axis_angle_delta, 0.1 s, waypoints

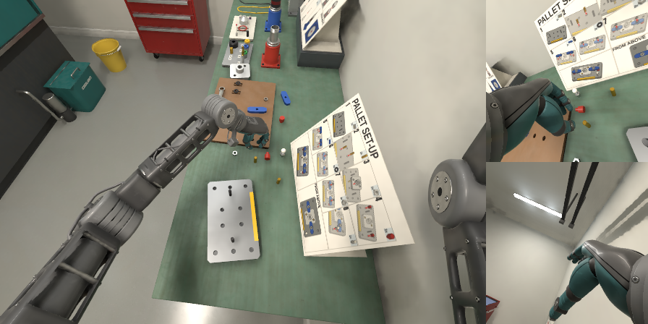R 605 -151 1692, 90 23 -37, 38 -1 92, 96, tips 15 -12 123, 21 106 124, 4 106 125, -13 107 122. L 637 10 1004, 0 0 -100, -50 87 0, 20, tips 15 -30 124, 24 -64 126, 6 -64 125, -10 -40 66. Base. Head 6 60. Camera 226 7 1597, 49 5 -87, 11 -99 0

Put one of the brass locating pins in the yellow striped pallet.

right position: 0.0 0.0 0.0; index: 0.0 0.0 0.0; ring: 0.0 0.0 0.0
left position: -0.1 0.0 -0.2; rotation: 0.45 0.39 0.80 0.2; gripper: 2.2; thumb: 0.0 0.2 0.1; index: 0.0 -0.2 0.0; middle: 0.0 -0.2 0.1; ring: 0.0 0.0 0.0
base: -0.1 0.0 0.0
